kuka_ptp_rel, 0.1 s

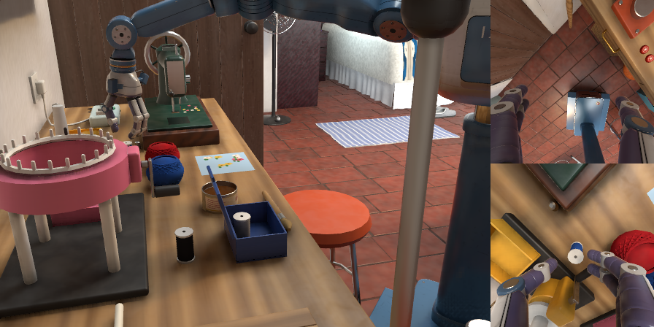R joints 141 75 45 -54 -67 -141, 367 -798 87, 2 -9 -100, -9 99 -10, 44, tips 0 -31 146, 12 30 147, -12 30 147. L joints 131 0 64 0 -66 90, 659 225 204, 0 0 -100, 0 -100 0, 126, tips 0 75 145, 12 -74 147, -12 -74 147. Torso joints 678. Camera 1126 38 424, -78 -50 -37, -53 85 -2

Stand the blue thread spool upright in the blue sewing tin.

R: PTP_REL {A1 -0.20, A2 0.04, A3 0.39, A4 -0.03, A5 0.38, A6 0.30}
R: GRIP(43.8)
